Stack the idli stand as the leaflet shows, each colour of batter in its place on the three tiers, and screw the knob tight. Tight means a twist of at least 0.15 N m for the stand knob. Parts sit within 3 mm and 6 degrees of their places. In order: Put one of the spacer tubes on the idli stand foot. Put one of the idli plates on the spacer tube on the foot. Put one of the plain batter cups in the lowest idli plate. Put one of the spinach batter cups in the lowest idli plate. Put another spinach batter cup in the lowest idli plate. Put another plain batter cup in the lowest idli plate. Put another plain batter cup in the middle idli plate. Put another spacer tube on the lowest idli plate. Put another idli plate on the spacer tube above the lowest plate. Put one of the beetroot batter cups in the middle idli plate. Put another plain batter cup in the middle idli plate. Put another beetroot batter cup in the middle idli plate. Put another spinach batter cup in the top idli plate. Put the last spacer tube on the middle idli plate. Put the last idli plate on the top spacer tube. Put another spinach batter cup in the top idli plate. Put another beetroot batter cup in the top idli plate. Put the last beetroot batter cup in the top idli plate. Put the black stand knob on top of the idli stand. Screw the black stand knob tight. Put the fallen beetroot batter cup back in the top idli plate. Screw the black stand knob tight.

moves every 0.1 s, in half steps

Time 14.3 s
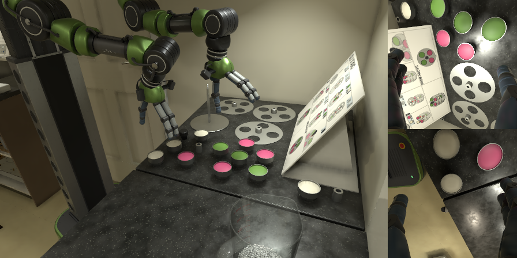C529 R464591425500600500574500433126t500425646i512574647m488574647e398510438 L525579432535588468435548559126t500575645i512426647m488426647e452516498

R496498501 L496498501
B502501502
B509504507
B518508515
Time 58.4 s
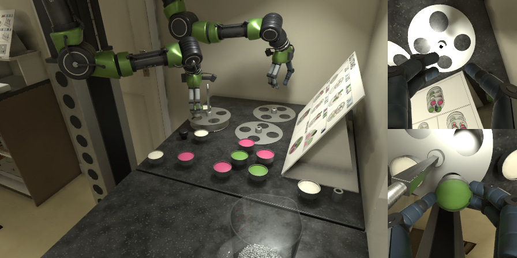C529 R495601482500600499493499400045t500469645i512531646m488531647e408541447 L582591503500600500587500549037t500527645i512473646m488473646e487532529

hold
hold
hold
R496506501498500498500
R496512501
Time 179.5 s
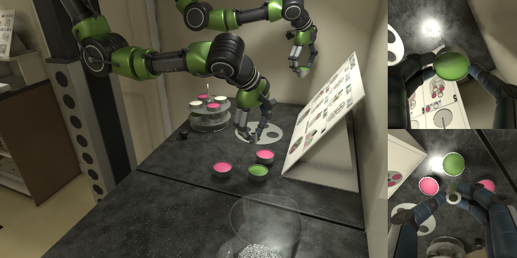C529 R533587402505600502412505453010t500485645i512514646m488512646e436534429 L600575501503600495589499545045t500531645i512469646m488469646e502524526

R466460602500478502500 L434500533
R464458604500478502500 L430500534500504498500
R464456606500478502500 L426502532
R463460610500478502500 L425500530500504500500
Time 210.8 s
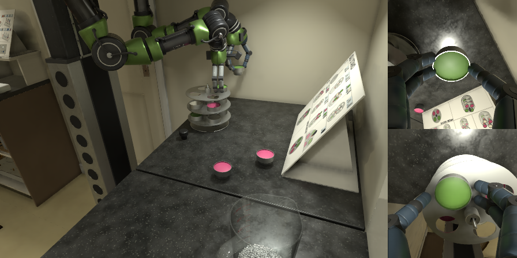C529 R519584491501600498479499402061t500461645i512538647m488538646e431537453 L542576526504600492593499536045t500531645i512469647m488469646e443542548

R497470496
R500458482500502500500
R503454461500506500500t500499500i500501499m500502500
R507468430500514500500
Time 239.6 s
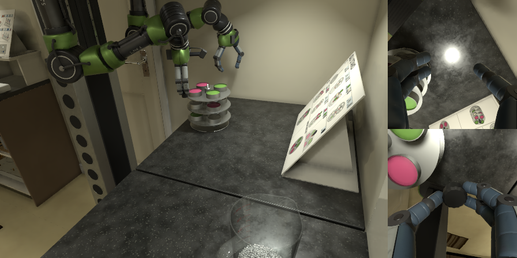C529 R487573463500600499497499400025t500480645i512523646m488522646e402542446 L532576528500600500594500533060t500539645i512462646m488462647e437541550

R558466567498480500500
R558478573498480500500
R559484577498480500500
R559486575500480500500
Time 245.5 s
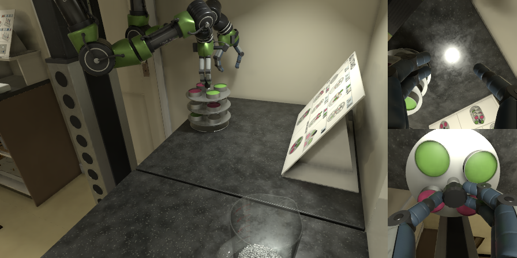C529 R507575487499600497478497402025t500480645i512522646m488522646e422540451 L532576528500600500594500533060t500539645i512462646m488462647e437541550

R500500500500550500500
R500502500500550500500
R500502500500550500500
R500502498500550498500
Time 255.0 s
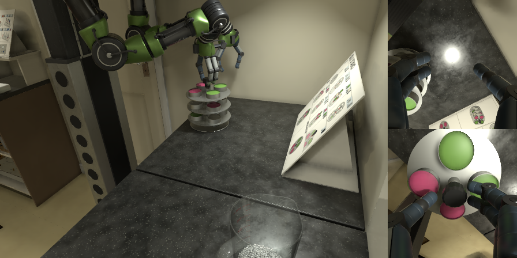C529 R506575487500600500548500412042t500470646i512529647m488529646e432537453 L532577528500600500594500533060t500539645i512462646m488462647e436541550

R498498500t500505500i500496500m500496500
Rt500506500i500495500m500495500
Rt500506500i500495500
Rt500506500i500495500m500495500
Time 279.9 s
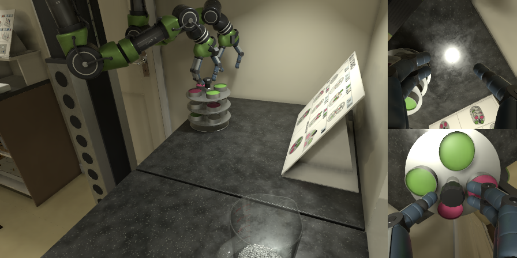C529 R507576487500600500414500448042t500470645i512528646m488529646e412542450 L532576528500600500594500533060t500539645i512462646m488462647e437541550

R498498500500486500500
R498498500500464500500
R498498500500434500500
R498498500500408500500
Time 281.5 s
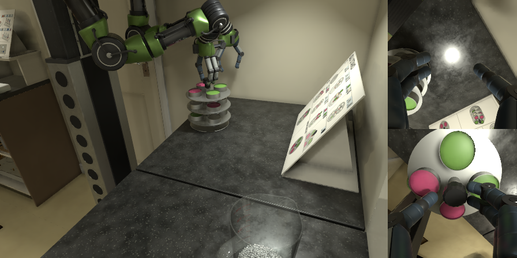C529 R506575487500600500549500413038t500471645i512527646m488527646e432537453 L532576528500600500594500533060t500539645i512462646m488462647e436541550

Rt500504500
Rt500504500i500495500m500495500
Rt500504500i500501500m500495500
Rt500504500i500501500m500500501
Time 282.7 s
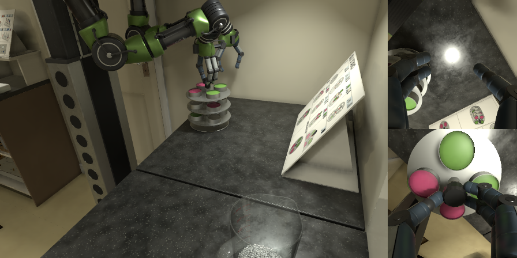C529 R506575487500600500548500412026t500480645i512524646m488523647e432537453 L532577528500600500594500533060t500539645i512462646m488462647e436541550

R498500500500550500500t500512496
R498502500500570500500m500489497
R500502498500588500500
R500502498500602500500
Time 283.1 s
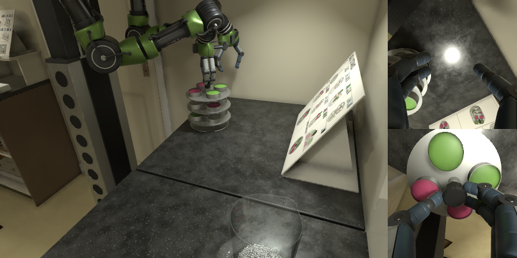C529 R506576487500600499515499401025t500480645i512523646m488522647e427539451 L532576528500600500594500533060t500539645i512462646m488462647e436541550

R498502498502610500500
R498502498502614498500
R498502498502612498500
R496502499500606498500
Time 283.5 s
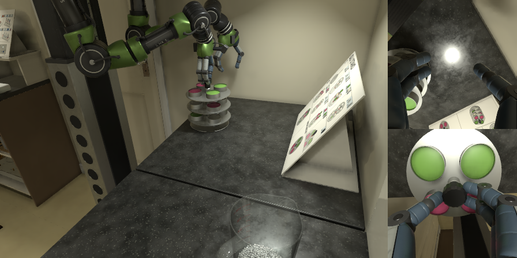C529 R507576487499600500454500411025t500480645i512523646m488522647e418541450 L532577528500600500594500533060t500539645i512462646m488462647e437541550

R496500499500594498500
R496502499500580498500
R496502499500558498500
R496502499500534498500
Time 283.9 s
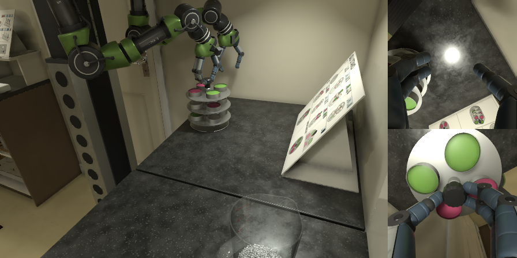C529 R507576487500600500418500443025t500480645i512523646m488522647e413542450 L532577528500600500594500533060t500539645i512462646m488462647e437541550

hold
hold
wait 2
Rt500509497i500494499m500492498
Rt500503499i500498499m500497499
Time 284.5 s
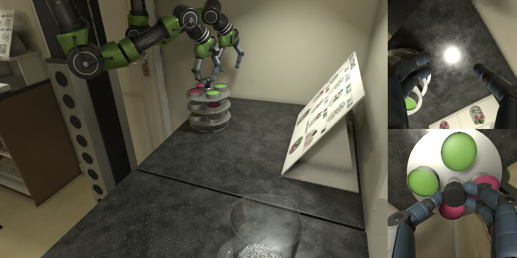C529 R507576487501600500414501448027t500479645i512523646m488522647e413542450 L532576528500600500594500533060t500539645i512462646m488462647e437541550

Rt500499500i500501500m500501500
Rt500498500i500502500m500502500
Rt500497500i500504500m500504500
Rt500496500i500505500m500505500
Rt500493500m500505500
R496498501
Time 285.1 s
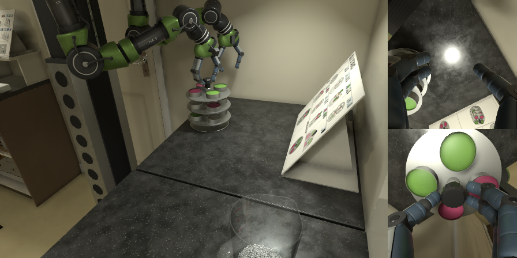C529 R507576487500600500415500448037t500474645i512528646m488527647e413542450 L532576528500600500594500533060t500539645i512462646m488462647e437541550

hold
hold
R498498500500496500500
R498498498500476500500
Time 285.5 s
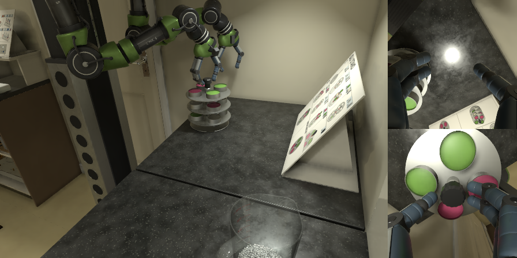C529 R507576487500600500415500447042t500470645i512529646m488529647e413542450 L532576528500600500594500533060t500539645i512462646m488462647e437541550

R496496499500450500500
R496496501500420500500
R498496500500398500500
R498498500500380500500
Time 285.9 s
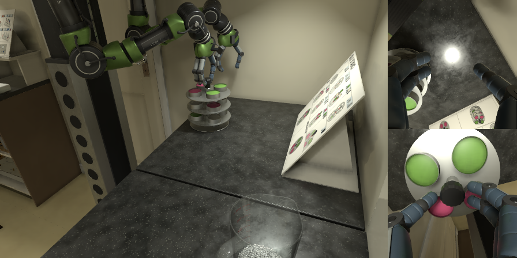C529 R506576487500600499447499415042t500470645i512529646m488529647e415541450 L532576528500600500594500533060t500539645i512462646m488462647e437541550

R500496500502370500500
R498498500502368500500
R498498500502374502500
R498498500500390502500
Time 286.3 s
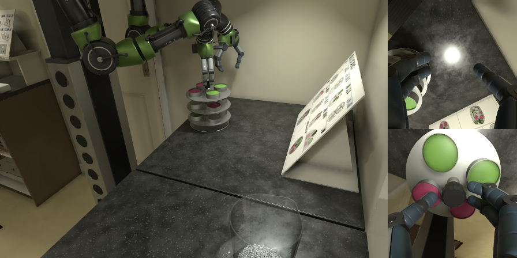C529 R506576487501600500517499401042t500470645i512529646m488529647e425539451 L532576528500600500594500533060t500539645i512462646m488462647e437541550

R496496501500410502500
R496496501500440500500
hold
hold
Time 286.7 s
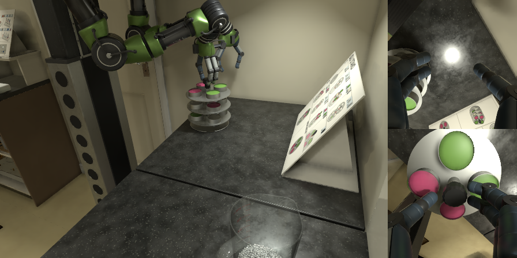C529 R506575487501600500548500412042t500470645i512529646m488529647e432537453 L532577528500600500594500533060t500539645i512462646m488462647e436541550

Rt500503500i500497500m500496500
Rt500504500i500496500m500495500
Rt500504500m500495500
Rt500504500i500496500m500495500
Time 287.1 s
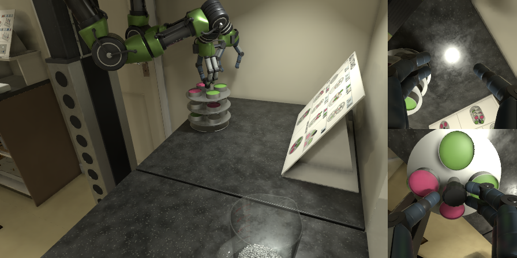C529 R506575487501600500549499413034t500474645i512525646m488524647e432537453 L532576528500600500594500533060t500539645i512462646m488462647e436541550

Rt500504500i500496500m500495500
Rt500504501i500496501m500499500
Rt500504501i500501501
Rt500504500i500501500m500501500
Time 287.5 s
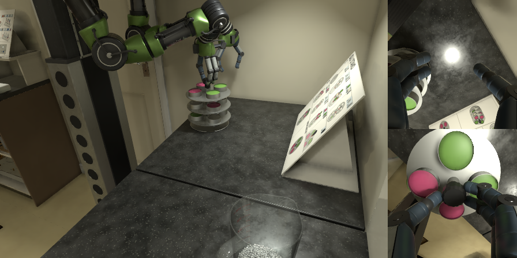C529 R506575487500600500549499413029t500478646i512524647m488524647e432537453 L532576528500600500594500533060t500539645i512462646m488462647e436541550

R496500501500502500500t500501499i500498499m500498499
R498500500500518500500t500505498i500493498m500494498
R498502500500538500500t500509496i500489497m500489497
R498502500502562500500t500512496i500488497m500488497
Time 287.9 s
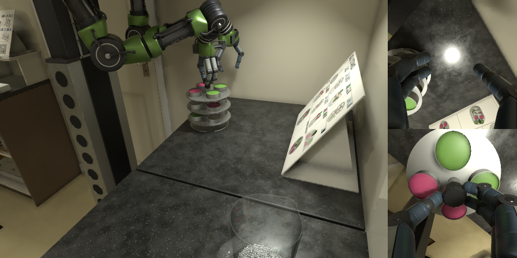C529 R506576487500600499537499407026t500479645i512523646m488522646e431538452 L532577528500600500594500533060t500539645i512462646m488462647e436541550

R498502500502580500500t500512496
R498502500502596500500
R498502500500606500500
R498500498500612500500
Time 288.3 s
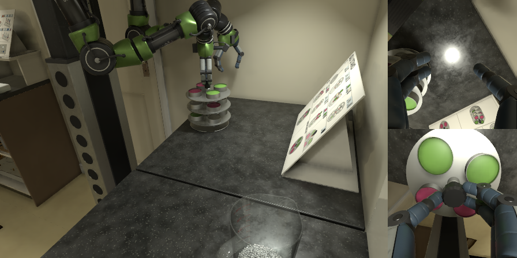C529 R507576487500600499484499401025t500480645i512522646m488521646e423540451 L532576528500600500594500533060t500539645i512462646m488462647e436541550

R498500498502614500500
R498500498502610498500
R496500499502602498500
R496500499500586498500
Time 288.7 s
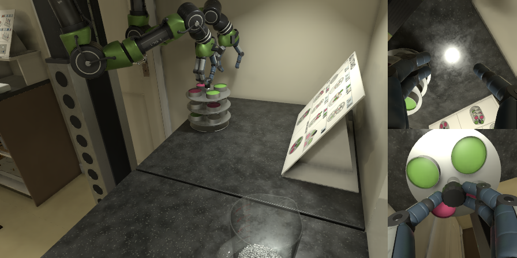C529 R507576487499600500430500428025t500479645i512522646m488521646e415541450 L532577528500600500594500533060t500539645i512462646m488462647e437541550

R496500499500570498500
R496500499500544498500
R496500499500524498500
hold
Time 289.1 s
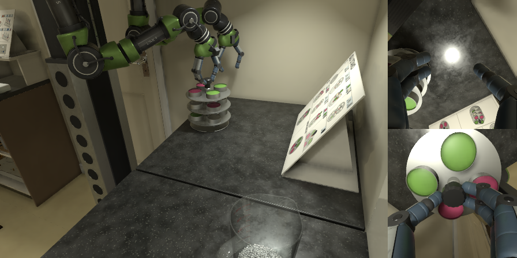C529 R507576487500600500415501448025t500479645i512522646m488521646e413542450 L532576528500600500594500533060t500539645i512462646m488462647e437541550

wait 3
Rt500506498i500495499m500496499
Rt500500501i500499500m500499500
Rt500499500i500502500m500502500
Rt500498500i500503500m500503500
Rt500497499i500504500m500504500
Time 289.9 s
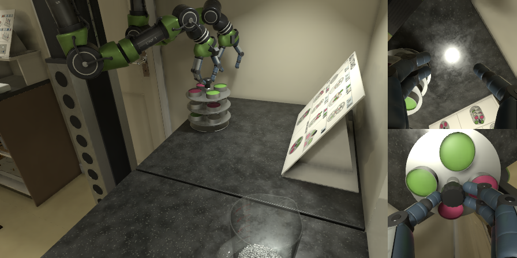C529 R507576487500600500414500448030t500476645i512524646m488523646e413542450 L532576528500600500594500533060t500539645i512462646m488462647e437541550

Rt500494500i500506500m500506500
Rt500493500
Rt500496500i500503500m500504500
hold
hold
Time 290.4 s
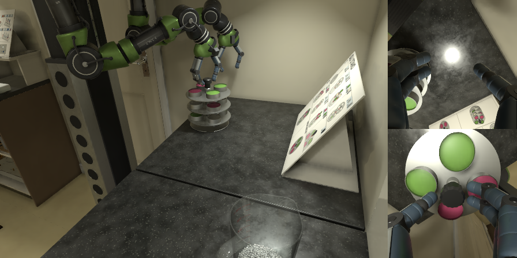C529 R507576486500600500414500448041t500470645i512529646m488528646e413542450 L532576528500600500594500533060t500539645i512462646m488462647e437541550

R496498501500486500500
R496498501500464500500
R496496501500434500500
R496496501500408500500
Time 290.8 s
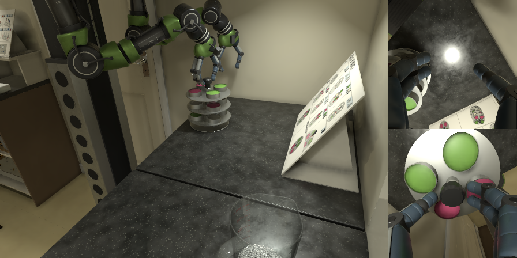C529 R506576487500600500424500435042t500470645i512529646m488529646e413542450 L532576528500600500594500533060t500539645i512462646m488462647e437541550

R496498501500388500500
R496500503500374500500
R498498502502368500500
R500496500502370500500
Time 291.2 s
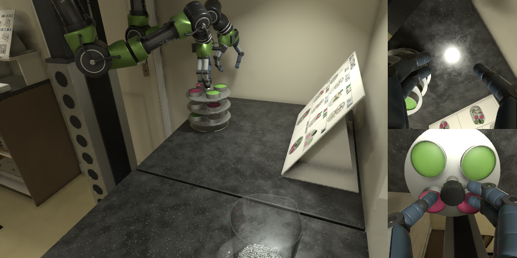C529 R506576487500600499481499402042t500470645i512529646m488529646e421540450 L532576528500600500594500533060t500539645i512462646m488462647e437541550

R500496500502380500500
R500498500502398502500
R498498500500424502500
R498498500500456502500
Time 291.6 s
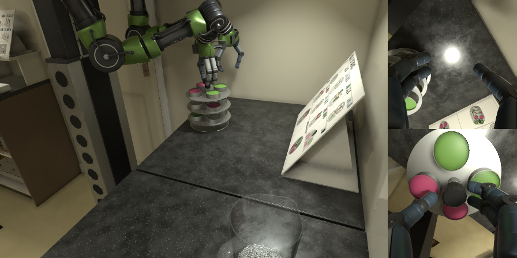C529 R506576487501600500541500409042t500470645i512529646m488529646e431538452 L532577528500600500594500533060t500539645i512462646m488462647e436541550

hold
hold
Rt500504500i500495500m500495500
hold
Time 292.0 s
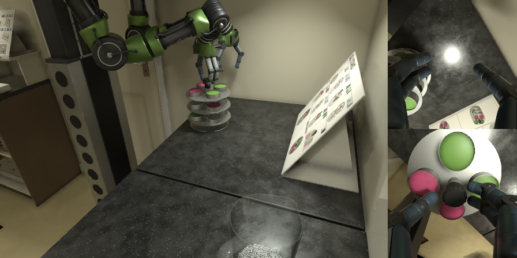C529 R506575487500600500549500413040t500471645i512528646m488528646e432537453 L532576528500600500594500533060t500539645i512462646m488462647e436541550

Rt500504500
Rt500504500i500495500m500495500
Rt500504500i500495500m500495500
Rt500504500i500500501m500500501
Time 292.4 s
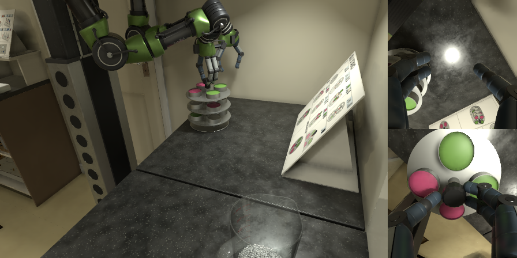C529 R507575487500600500549500413030t500476645i512523647m488523647e432537453 L532577528500600500594500533060t500539645i512462646m488462647e436541550

Rt500504500i500501500m500501500
R496500501t500499500i500498499m500498499
Rt500504499i500493498m500493498
Rt500508497i500489497m500489497
Rt500512496i500488497m500488497
hold
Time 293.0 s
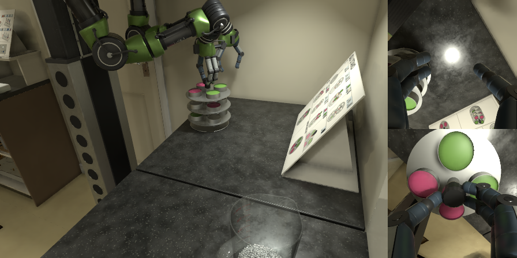C529 R506576487500600500549500413026t500479645i512522646m488522646e432537453 L532577528500600500594500533060t500539645i512462646m488462647e436541550

R496498501500510500500
R496498503500526500500t500511496
R496500503500550500500
R498500500500570500500
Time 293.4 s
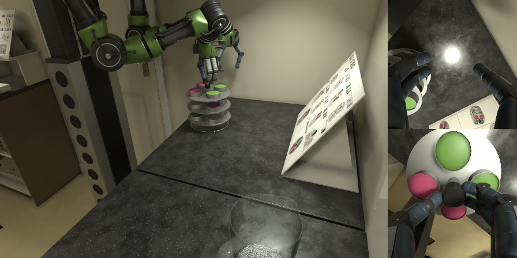C529 R507576487500600500538500407025t500479644i512522647m488522646e431538452 L532577528500600500594500533060t500539645i512462646m488462647e436541550

R498500500500588498500
R498500500502602498500
R498500500502612498500
R498502500502616500500
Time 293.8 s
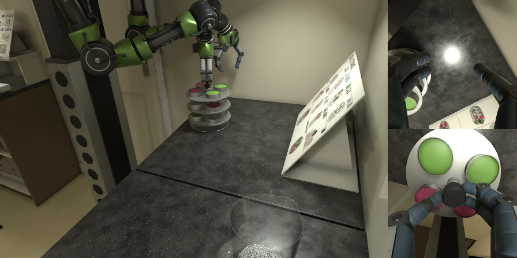C529 R507576487500600499485499401025t500479644i512522647m488521646e422540451 L532576528500600500594500533060t500539645i512462646m488462647e436541550

R496500501502614500500
R496500501502606498500
R496500501502594498500
R496500501502580498500
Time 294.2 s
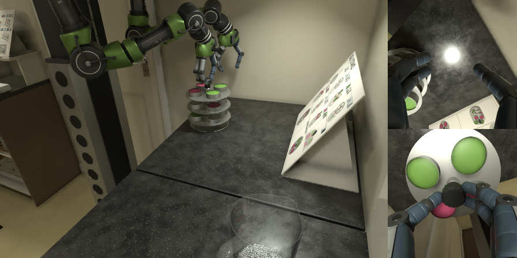C529 R507576487499600500431499428025t500479644i512521646m488521646e415541450 L532577528500600500594500533060t500539645i512462646m488462647e436541550

R496500503500558498500
R496500503500534498500
hold
hold
